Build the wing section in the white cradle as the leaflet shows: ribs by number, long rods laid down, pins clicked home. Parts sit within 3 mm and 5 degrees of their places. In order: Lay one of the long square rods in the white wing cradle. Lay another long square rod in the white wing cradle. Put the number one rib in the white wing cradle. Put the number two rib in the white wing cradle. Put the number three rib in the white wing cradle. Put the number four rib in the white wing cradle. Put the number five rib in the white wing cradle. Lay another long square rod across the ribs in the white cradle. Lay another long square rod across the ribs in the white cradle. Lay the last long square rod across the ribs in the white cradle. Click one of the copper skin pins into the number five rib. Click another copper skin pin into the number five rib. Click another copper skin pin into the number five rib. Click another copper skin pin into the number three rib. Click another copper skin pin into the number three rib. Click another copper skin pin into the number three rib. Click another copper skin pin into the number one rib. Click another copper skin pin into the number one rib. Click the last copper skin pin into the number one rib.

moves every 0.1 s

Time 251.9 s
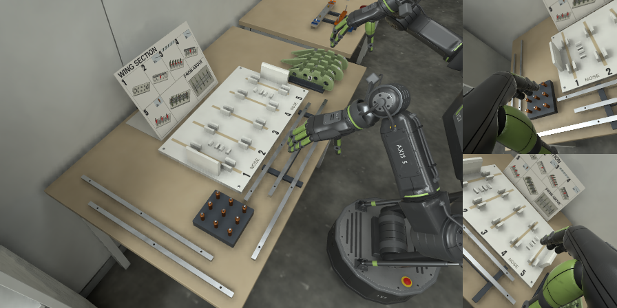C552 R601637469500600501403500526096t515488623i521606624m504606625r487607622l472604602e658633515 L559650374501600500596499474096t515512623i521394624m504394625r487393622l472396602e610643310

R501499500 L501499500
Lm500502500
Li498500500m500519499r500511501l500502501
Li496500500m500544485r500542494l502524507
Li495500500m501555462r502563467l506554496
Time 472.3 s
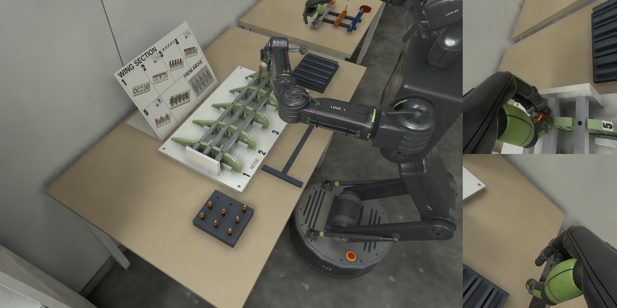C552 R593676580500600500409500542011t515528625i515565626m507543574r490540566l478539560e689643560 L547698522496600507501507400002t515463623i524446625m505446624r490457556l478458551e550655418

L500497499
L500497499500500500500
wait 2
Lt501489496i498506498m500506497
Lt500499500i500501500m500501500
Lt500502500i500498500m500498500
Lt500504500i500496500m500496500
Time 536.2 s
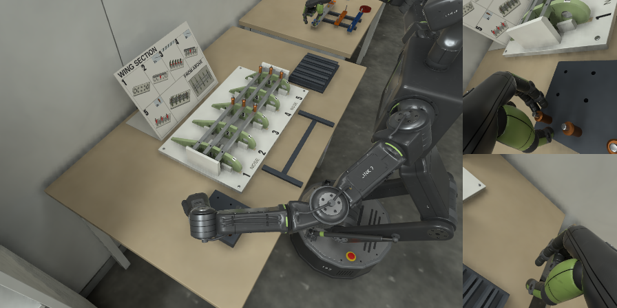C552 R593676580500600500409500542011t515528625i515565626m507543574r490540566l478539560e689643560 L482713356496600505526506404027t515474625i524432625m506433625r490460566l478461559e561662336

hold
Lt500493499i500506500m500505500
Lt500494500i500506500m500506500
Lt500495500i500506500m500506500
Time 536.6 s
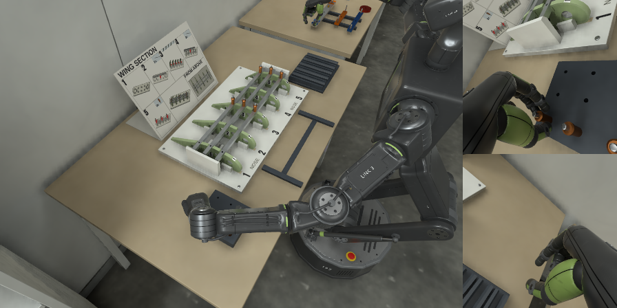C552 R593676580500600500409500542011t515528625i515565626m507543574r490540566l478539560e689643560 L482713356496600505526506404013t515467624i524439626m506438625r490460566l478461559e561661335

Lt500496500i500505500m500505500
Lt501496499i500503499m500502499
Lt501492497i499503498m500503498r500500498l501500499
Lt501489496i499504498m499505497r500500497l501500497
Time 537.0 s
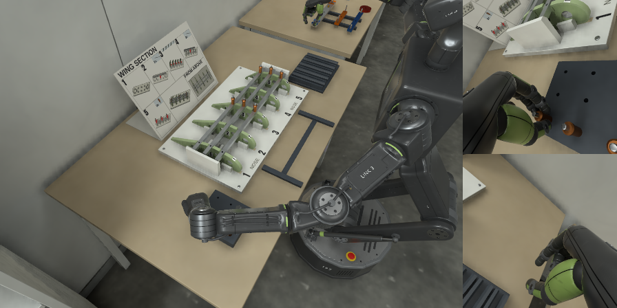C552 R593676580500600500409500542011t515528625i515565626m507543574r490540566l478539560e689643560 L482713356496600505526506404006t515463624i524443625m507442625r490460565l479461559e561661335

Lt501491497
L501498500i499505499r500500497l501500497
L501491500t500492497r500500497
L501483500l500500498
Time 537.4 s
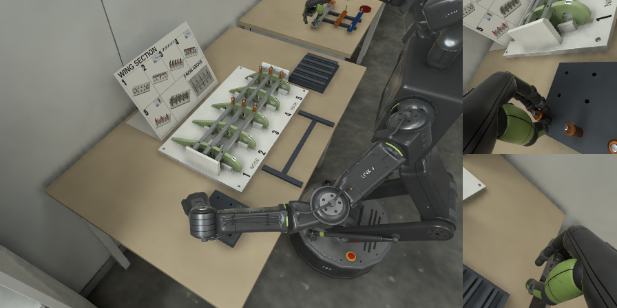C552 R593676580500600500409500542011t515528625i515565626m507543574r490540566l478539560e689643560 L482712356496600505526506404005t515462624i523443625m506442625r490460562l479461555e561661335

L501473500r500500497l500500498
L501464500
L501455501r500499497l500499498
L501451504e496480500
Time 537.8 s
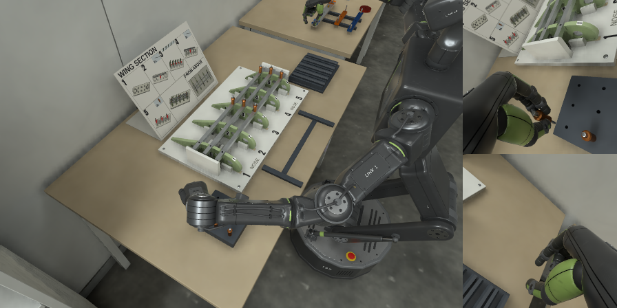C552 R593676579500600500409500542011t515528625i515565626m507543574r490540566l478539560e689643560 L482695356495600505526506404005t515463624i523444625m506442625r491459558l479460553e561656334

L500459514
L499473524r499499499l500499499
L498486526501501500500
L498495521
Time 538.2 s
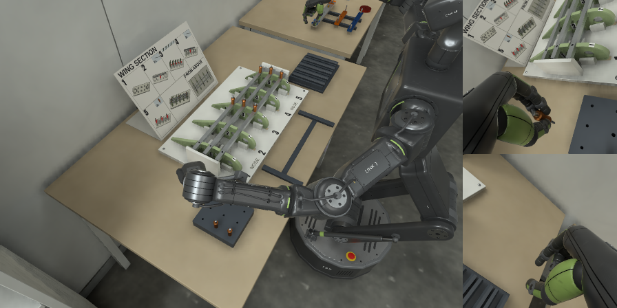C552 R593676580500600500409500542011t515528625i515565626m507543574r490540566l478539560e689643560 L481685365496600505525506403004t515462624i523444625m506442625r490458557l478459552e559652336

L500498511t500492498r500499499l500499499
L501499503
hold
hold
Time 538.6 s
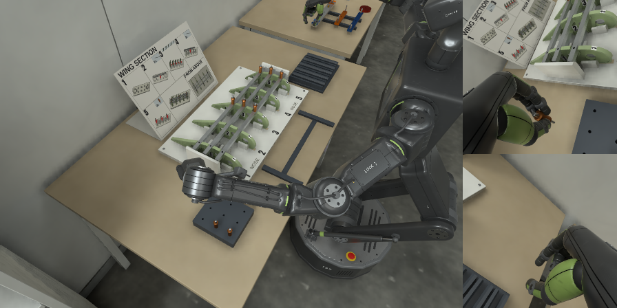C552 R593675580500600500409500542011t515528625i515565626m507543574r490540566l478539560e689643560 L481685367496600505525506403004t515462624i523444625m506442625r490458556l478458551e558652336

L500499512
L499499524
L498499538
L497499546500499500500
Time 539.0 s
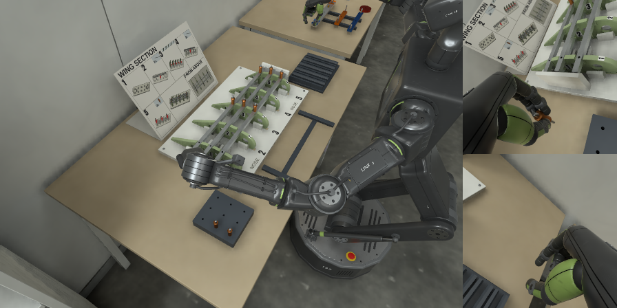C552 R593675580500600500409500542011t515528625i515565626m507543574r490540566l478539560e689643560 L480685379496600505525506403004t515462624i523444625m506442625r490458556l478458551e557653339

L497499551t499492497r500499500
L497499553
L497499554e488500523
L497499554e487498526
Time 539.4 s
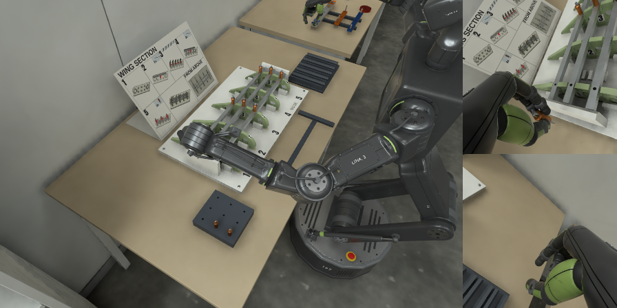C552 R593675580500600500409500542011t515528625i515565626m507543574r490540566l478539560e689643560 L478685402496600505526506404004t515462624i523445625m506442625r490457556l478458551e551654348

L497498553
L497500551
L498505542
L499510531
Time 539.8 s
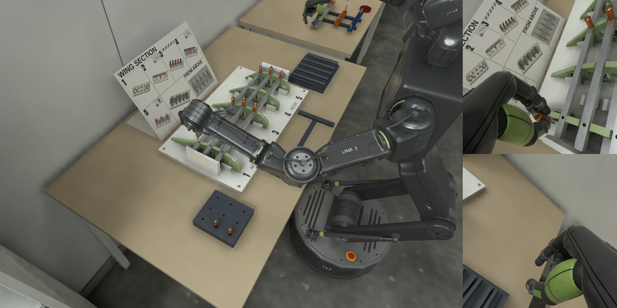C552 R593676580500600500409500542011t515528625i515565626m507543574r490540566l478539560e689643560 L476687422496600505526505404004t515462624i523445625m506442625r490457556l478458551e546654360

L499515517
L500515505
L501510499t499493498
hold
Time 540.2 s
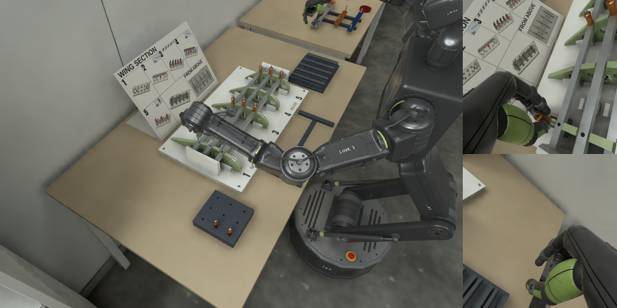C552 R593676580500600500409500542011t515528625i515565626m507543574r490540566l478539560e689643560 L476692425496600505526506404004t514462624i523445625m506442625r490457556l478458551e546657363

hold
hold
L500503500501500499500
L500507500501500498500
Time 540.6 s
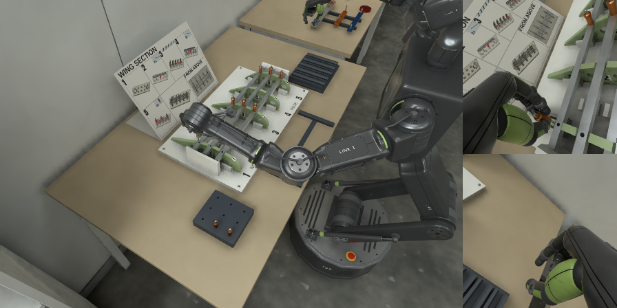C552 R593676580500600500409500542011t515528625i515565626m507543574r490540566l478539560e689643560 L476693425497600506526506404004t514462624i523445625m506442625r490457556l478458551e546657363

L501508499
L501506499
L500506498
L500506499
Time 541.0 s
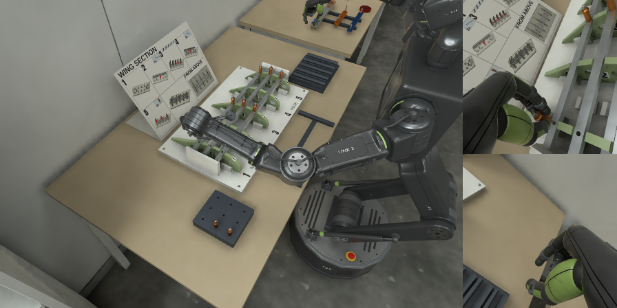C552 R593676580500600500409500542011t515528625i515565626m507543574r490540566l478539560e689643560 L476697425498600506526506404004t514462624i523445625m506442625r490457556l478458551e546659364

hold
L501501499
Lt499491497m501506498
Lt499490496i499504498m500507497
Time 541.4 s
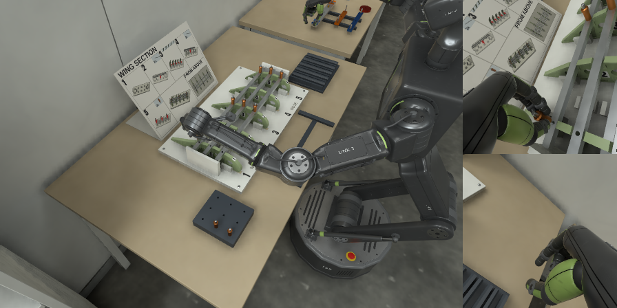C552 R593676580500600500409500542011t515528625i515565626m507543574r490540566l478539560e689643560 L476697425498600506526506404004t514462624i523445625m506441625r490457556l478458551e546659364

Lt500486494i499506497m500509496
L501502499t501479491i498509496m499513494
L501505499t502479491
L501507499
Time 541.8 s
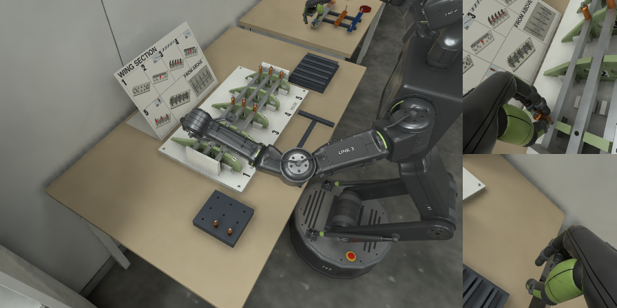C552 R593676580500600500409500542011t515528625i515565626m507543574r490540566l478539560e689643560 L476698426497600506526506404003t514461623i523446624m505442625r490457556l478458551e546660364

L500509499m500513494
L500510499
L501512498
L501513499
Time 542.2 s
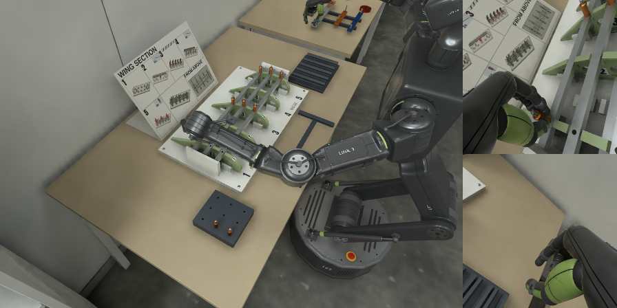C552 R593676580499600500409500542011t515528625i515565626m507543574r490540566l478539560e689643560 L476700425497600506526507404002t514461623i523446624m506442625r490457556l478458551e546661364

L500514499
hold
L501509499
hold
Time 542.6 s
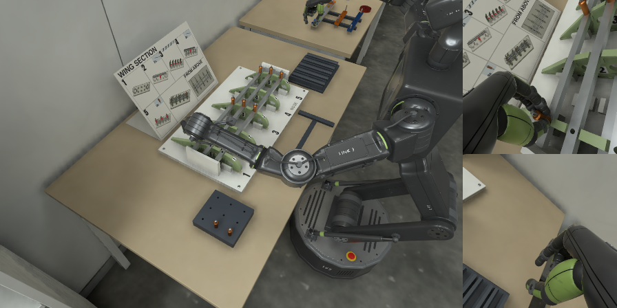C552 R593676580500600500409500542011t515528625i515565626m507543574r490540566l478539560e689643560 L476701425497600507526507404002t514461623i523446624m506442625r490457556l478458551e546662364

hold
L500505499
L500500499
L501498499
L501497499
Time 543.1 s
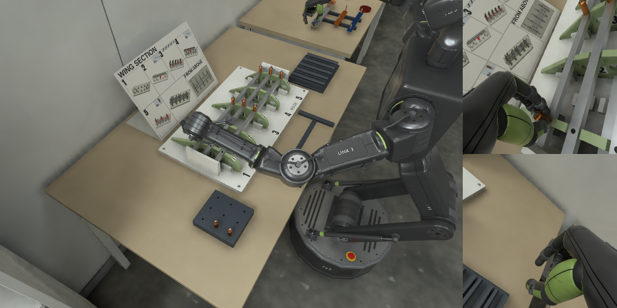C552 R593676580500600500409500542011t515528625i515565626m507543574r490540566l478539560e689643560 L476701425498600506526506404003t514461623i523446624m506442625r490457556l478458551e546661364

hold
Lt501486495i499505498m500511495r500500499
Lt501487496
hold
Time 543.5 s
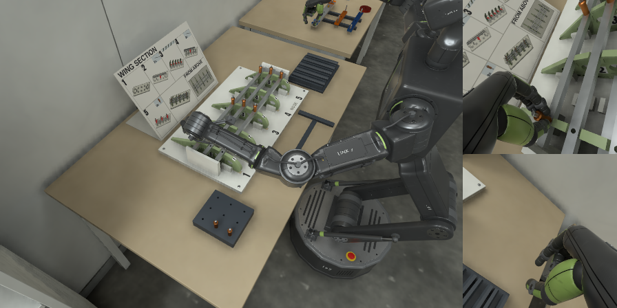C552 R593676580500600500409500542011t515528625i515565626m507543574r490540566l478539560e689643560 L476701425498600506526506404003t514462623i523446624m507442625r490457556l478458551e546661364

Lm499510495
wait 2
L501497499t501484494m499511495
Lt502482493i499507498m499512494
Lt502479491i499508497m500513493
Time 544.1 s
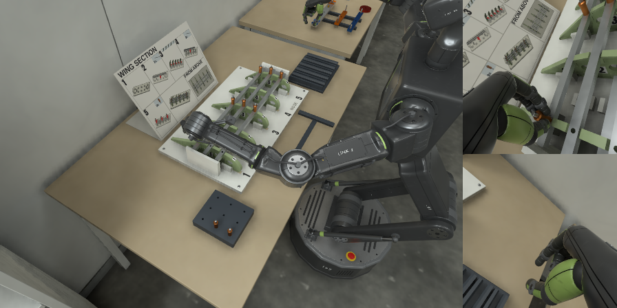C552 R593676580500600500409500542011t515528625i515565626m507543574r490540566l478539560e689643560 L476701425498600506526506404003t514462624i523446624m505442625r490457556l478458551e546661364

Lt502479491m500514493
Lt502478491i498509497m500515493
Lt501489496i498504498m499508496
Lt499500500i499500500m499500500
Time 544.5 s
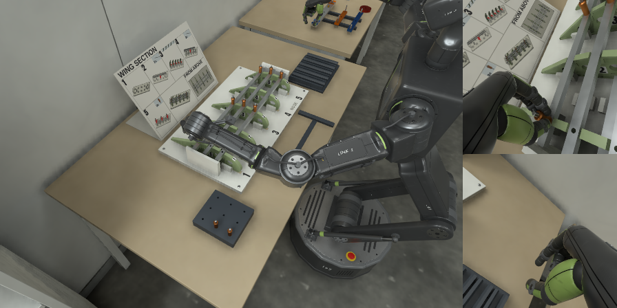C552 R593676580500600500409500542011t515528625i515565626m507543574r490540566l478539560e690643560 L476700425498600506526506404003t514462624i524446625m507441625r490457556l478458551e546661364

Lt500502500i500497500m499498500
Lt500504500i500496500m500496500
Lt500509500i501489500m500491499r500501502l500501501
Lt501509500i500489500m500491499r500502506l501503503
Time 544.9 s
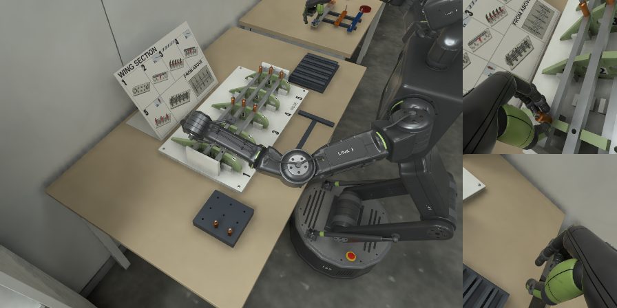C552 R593676580500600500409500542011t515528625i515565626m507543574r490540566l478539560e690643560 L476700425498600506526506404018t514469624i524438625m506434625r490458557l478458551e546661364

Lm500496500r500501504l500502504
Li500497500r500503504l501501506
L501494499r500501505l500501505
L501483499m500501500e498489499
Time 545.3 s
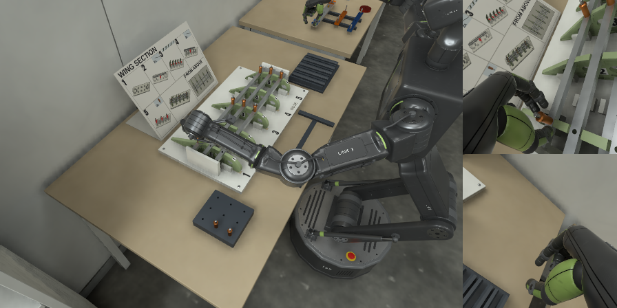C552 R593676580500600500409500542011t515528625i515565626m507543574r490540566l478539560e689643560 L476698425498600506526506404026t515473624i524433625m506432625r490460563l478461558e546661364

L503472491r500499503l500500502
L505467479r500500502
L508473465
L511486454
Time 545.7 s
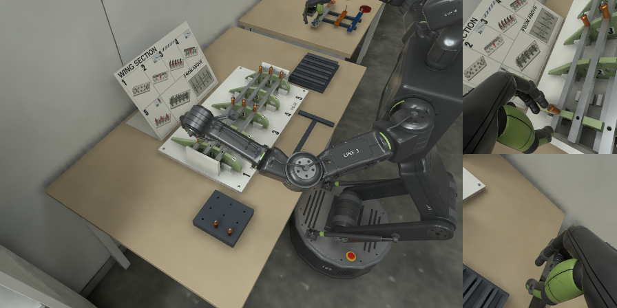C552 R593676580500600500409500542011t515528625i515565626m507543574r490540566l478539560e689643560 L478687415497600506526506404026t515473624i524433625m506433625r490460566l478461559e548655357

L512496447
L512499446500500500500
L513500446
L513500447
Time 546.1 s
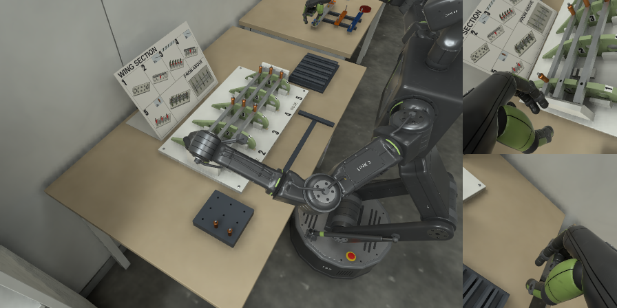C552 R593676580500600500409500542011t515528625i515565626m507543574r490540566l478539560e689643560 L483687392497600506526506404026t515473624i524433625m506433625r490460566l478461559e556656341

L513499446
L512499446499500500500
L512499447e519492477
L513499447
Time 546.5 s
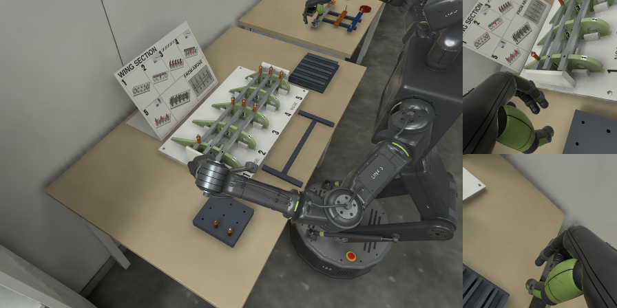C552 R593675580500600500409500542011t515528625i515565626m507543574r490540566l478539560e689643560 L489687369496600505526506404026t515473624i524433625m506433625r490460566l478461559e564654330

L513502448500501501500
L512510451
L509519462
L505528476
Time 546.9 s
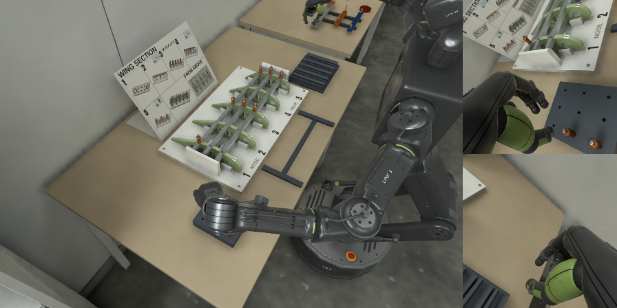C552 R593675579500600500409500542011t515528625i515565626m507543574r490540566l478539560e689643560 L493693351495600506526507404026t515473624i524433625m506433625r490460566l478461559e571653323

L502530490
L501524497
L501515500
L501506501
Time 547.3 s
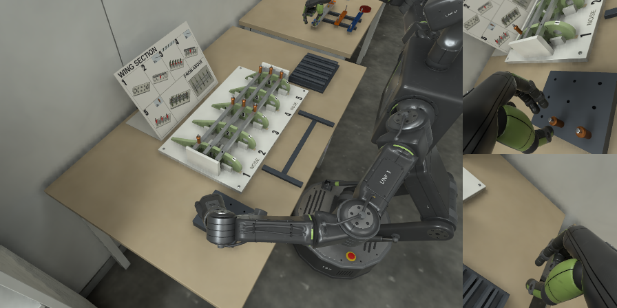C552 R593676580500600500409500542011t515528625i515565626m507543574r490540566l478539560e689643560 L493703349496600505526506404026t515473624i524433625m506433625r490460566l478461559e572655323

hold
hold
hold
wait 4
L500508501t500501500m500499500
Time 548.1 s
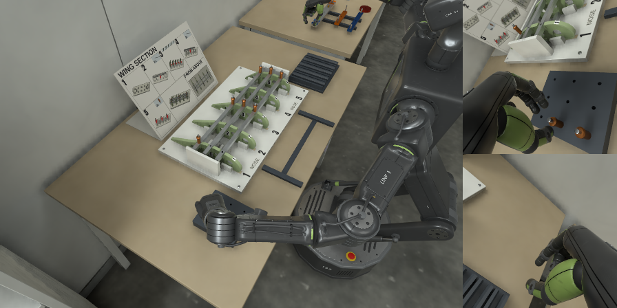C552 R593675580500600500409500542011t515528625i515565626m507543574r490540566l478539560e689643560 L493703349496600505526506404026t515473624i524433625m506433625r490460566l478461559e572655323

L500518501
L500520500
L500516499499500500500
L501512500
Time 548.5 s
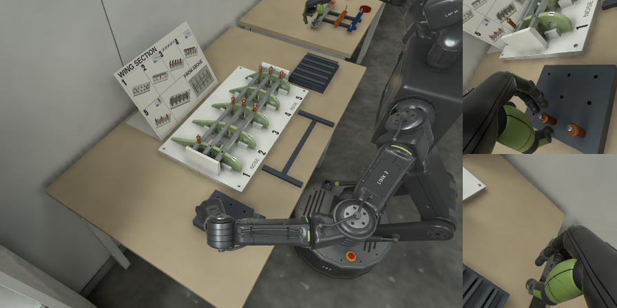C552 R593676579500600500409500542011t515528625i515565626m507543574r490540566l478539560e689643560 L493710349496600505526506404027t515474624i524433625m506432625r490460566l478461559e571657324

L501508500
L501503500
hold
hold
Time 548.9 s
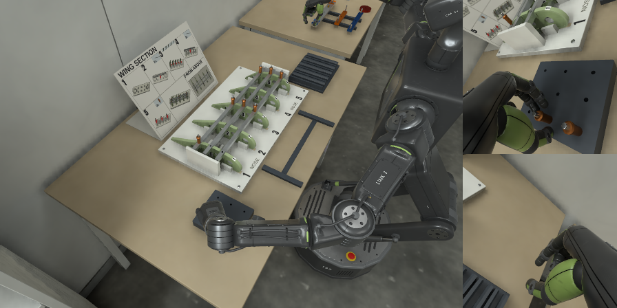C552 R593676580500600500409500542011t515528625i515565626m507543574r490540566l478539560e689643560 L493713350496600505526506404027t515474624i524433625m506432625r490460566l478461559e571658324

hold
Lt500496500i499503500m500505500
hold
Lm500505500
Lt500497500i500503500m500505500
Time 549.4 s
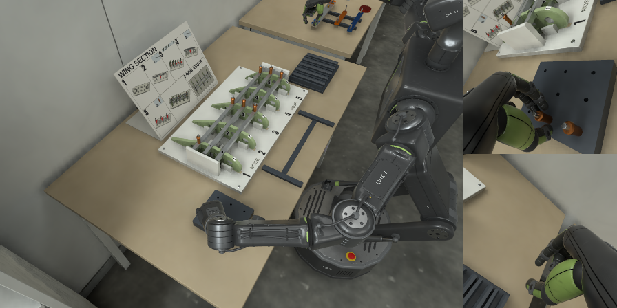C552 R593676580500600500409500542011t515528625i515565626m507543574r490540566l478539560e689643560 L493713350496600505526506404019t515470624i523436625m506437625r490460566l478461559e571658324

Lt500497500m500505500
Lt500497500i500503500m500505500
Lt500497500i500503500m500504500
Lt500497500
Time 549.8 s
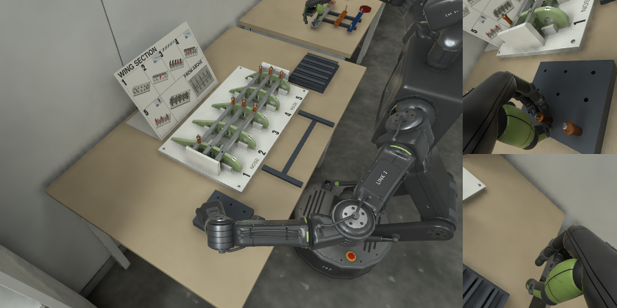C552 R593676580500600500409500542011t515528625i515565626m507543574r490540566l478539560e689643560 L493713350496600505526506404011t515467624i523440625m506443625r490460566l478461559e571658324

Lt500497501i500503501
Lt500496501i500503501
Lt500501500i500504500
Lt500496498i500501499m500503499
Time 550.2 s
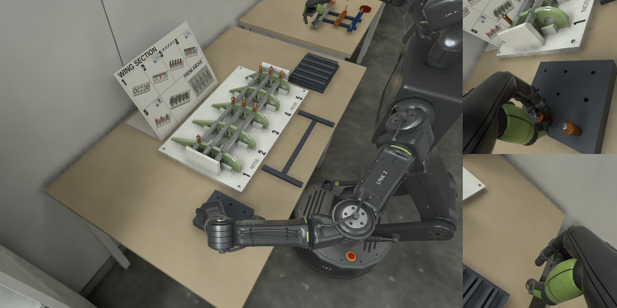C552 R593675580500600500409500542011t515528625i515565626m507543574r490540566l478539560e689643560 L493713350496600505526506404008t515465625i524442626m506443626r490460566l478461559e571658324

L501495500t501492497i500501499m500505498r500500497l501500498
L501488500t501490497i499501499
L501478500i499503499r500500497l501499497
L501468500t500491497i499505498m500506497r500500497
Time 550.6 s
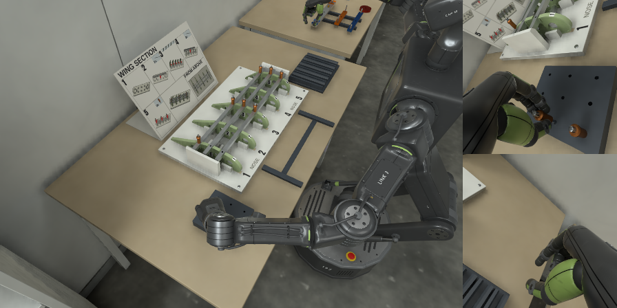C552 R593676579500600500409500542011t515528625i515565626m507543574r490540566l478539560e689643560 L493706350496600505526506404006t516463624i523442625m506444625r490460563l479460556e572657323

L501459500r500500497l500500498
L501452502t500491497r500500497l500500498
L501455509501500500500r500500497l500500498e497488501
L499466520t500490497l500499498
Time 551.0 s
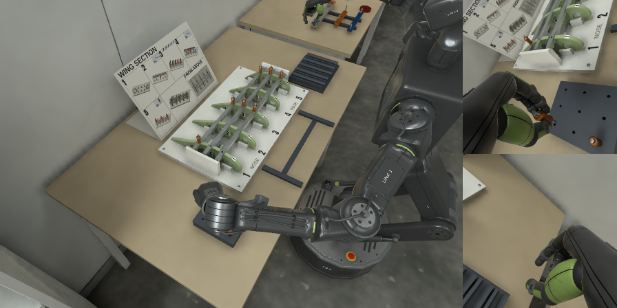C552 R593675579500600500409500542011t515528625i515565626m507543574r490540566l478539560e689643560 L492688352496600505526506404005t516463624i523443625m507445625r491460559l479460554e571652323

L498480525i499504499r500499498l500499498
L498491525
L499497516
L501499507r499499499l500499498
